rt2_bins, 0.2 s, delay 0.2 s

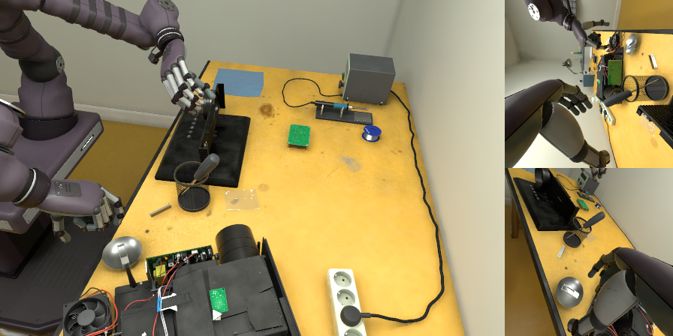R 455 -297 901, 0 0 -100, 81 59 0, 53, tips 15 -6 140, 15 90 140, 7 35 80, -9 32 70, -22 31 62. L 595 25 1006, 75 -21 -62, 13 98 -17, 79, tips 15 5 140, 21 -89 141, 4 -89 141, -12 -90 136, -28 -92 121. Camera 823 -684 1493, -11 72 -69, 98 17 3

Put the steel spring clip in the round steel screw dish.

1 128 128 128 128 128 128 137 128 128 128 128 128 128 128 128 128 128 128 128 128 128 128 128 128 128 128 128 128 77 128 128 128 128 128 128 128 128 128 128 128 128 128 128 128
